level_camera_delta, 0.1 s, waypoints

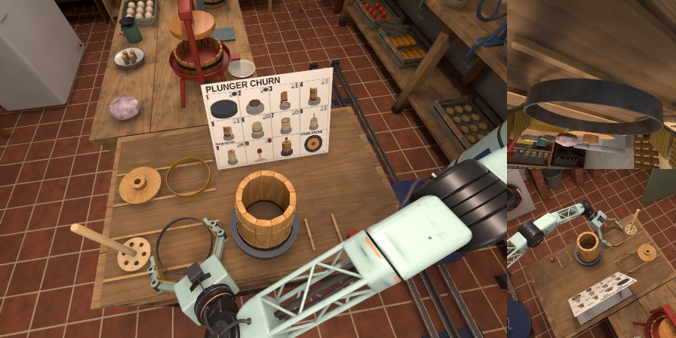R -231 728 179, -54 50 68, -78 0 -63, 167. Camera 1593, -2 86 51, 100 2 0

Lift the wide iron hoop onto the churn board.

R500511500500499500490
